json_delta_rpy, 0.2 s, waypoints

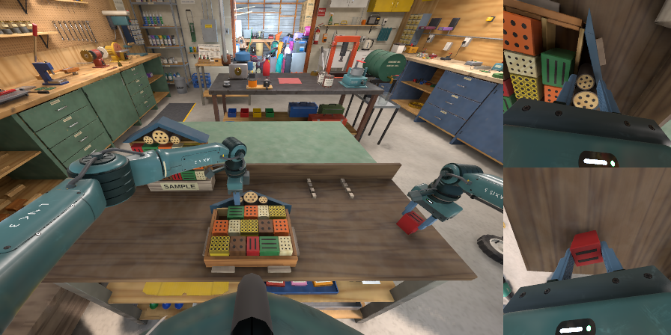R 471 -566 57, 1 0 -100, 95 32 1, 48. L 545 52 88, -1 -1 -100, 100 0 -1, 39. Base. Head 0 40. Camera 115 0 589, 77 0 -64, 0 -100 0

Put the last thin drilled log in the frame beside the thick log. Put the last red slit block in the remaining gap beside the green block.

{"right": {"position": {"x": -0.1, "y": 0.1, "z": -0.2}, "rotation": {"roll": 0.0, "pitch": 0.1, "yaw": 0.1}, "grip": 0.34}, "left": {"position": {"x": 0.0, "y": 0.0, "z": 30.0}, "rotation": {"roll": 0.2, "pitch": -0.6, "yaw": 0.1}}, "base": {"forward": 0.3, "left": 0.2, "turn_left": 0.0}}
